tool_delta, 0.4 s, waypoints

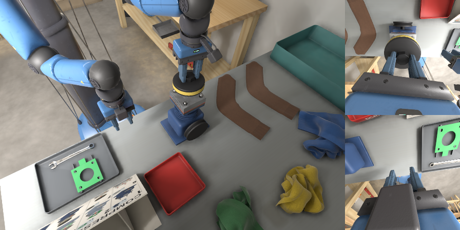R -171 578 368, 0 100 0, -84 0 -54, 40. L 52 437 454, 0 100 0, -93 0 -38, 36. Base. Camera 1589, 0 82 57, 100 0 0

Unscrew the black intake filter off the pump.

R500500500 L500500490500501500464 B500500500
